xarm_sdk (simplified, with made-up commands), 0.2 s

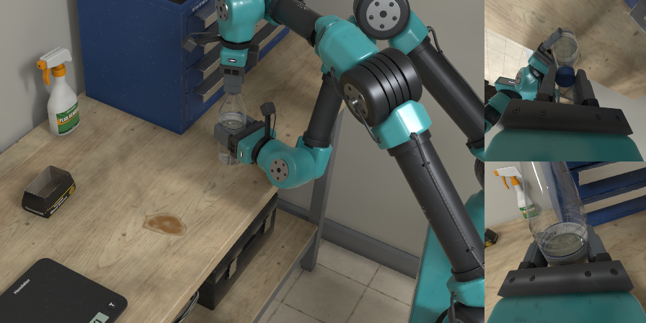R 646 -133 112, 89 -46 1, -46 -89 1, 59. L 642 -130 239, 0 0 -100, 16 -99 0, 30. Camera 249 1160 1172, 20 -73 -65, -95 -32 6
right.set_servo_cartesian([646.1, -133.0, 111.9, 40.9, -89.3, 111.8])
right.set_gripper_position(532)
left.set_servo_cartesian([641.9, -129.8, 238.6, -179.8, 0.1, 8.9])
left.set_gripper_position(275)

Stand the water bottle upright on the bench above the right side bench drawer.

right.set_servo_cartesian([646.1, -133.0, 113.0, 5.7, -89.3, 148.1])
right.set_gripper_position(462)
left.set_servo_cartesian([641.2, -129.1, 237.6, -179.7, 0.1, 8.1])
left.set_gripper_position(392)
